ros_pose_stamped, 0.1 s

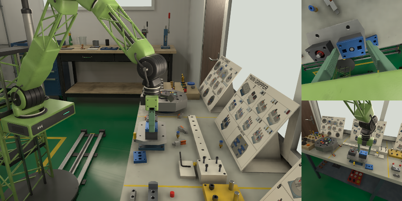R 844 -90 111, 0 0 -100, 35 -94 0, 75. Camera 1154 -875 535, -35 87 -35, 93 37 0
pose: {position: {x: 0.8443, y: -0.0896, z: 0.1111}, orientation: {x: -0.984, y: -0.179, z: 0.000, w: 0.001}}
gripper: {position: 0.0746}

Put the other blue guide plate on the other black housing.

pose: {position: {x: 0.8417, y: -0.1028, z: 0.1347}, orientation: {x: -0.984, y: -0.181, z: 0.000, w: 0.001}}
gripper: {position: 0.0740}
